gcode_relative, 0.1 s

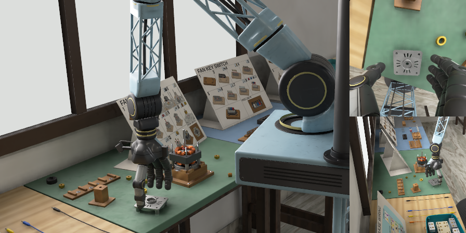R 535 -14 856, 0 0 -100, 7 -100 0, 113, tips 0 -71 176, 30 66 178, 0 66 178, -30 66 178. Base. Camera -184 1257 1524, 42 -86 -29, -90 -42 -6

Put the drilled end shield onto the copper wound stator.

G91 G1 X0.2 Y-0.2 Z-4.5 A0.0 B0.0 C0.0 S107.5
M100 (thumb) 0.0 2.4 0.7
M100 (index) 0.0 -3.1 0.0
M100 (middle) 0.0 -3.3 0.0
M100 (ring) 0.0 -2.7 0.0
